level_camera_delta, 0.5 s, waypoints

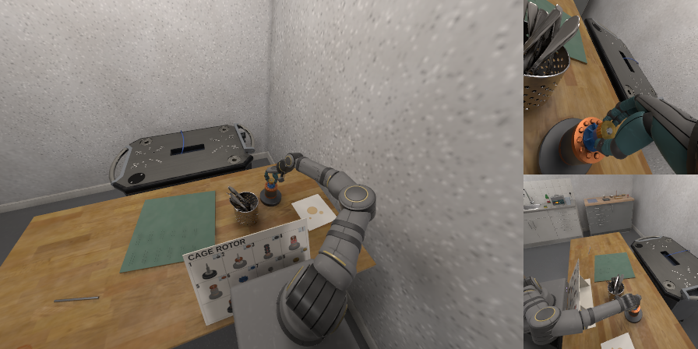R 50 672 621, 1 100 -1, -76 1 65, 24, tips 13 21 104, 20 57 105, 5 58 105. Base. Camera 816, 0 71 71, 100 0 0

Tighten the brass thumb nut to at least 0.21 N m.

R500500500500617500478t502516496i499491498m500493498 B500499500
